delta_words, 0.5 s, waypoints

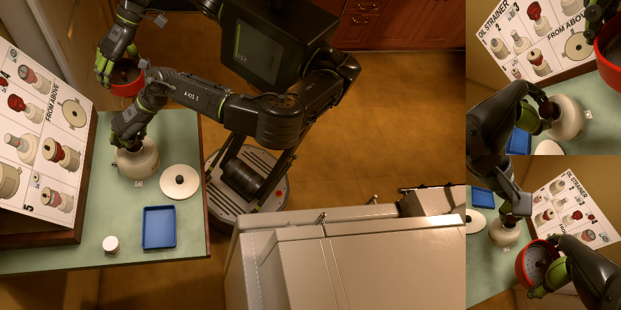R -254 668 674, 0 100 1, -63 1 -78, 96, tips 15 -9 124, 22 114 118, 4 112 122, -14 107 121, -28 107 101. L -219 739 497, -1 100 -1, 90 1 44, 33, tips 15 -22 124, 23 -70 125, 6 -69 125, -10 -40 64, -21 -40 57. Base. Camera 879, 7 85 53, 100 -8 0

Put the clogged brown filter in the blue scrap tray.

R right 1 up 1 close 5t499520503i498488503m501490502r500499501l500501499 L right 27 up 33 near 62 ccw 7 close 15t501483496i499511498m500510497r500500495l500500497 B500500500
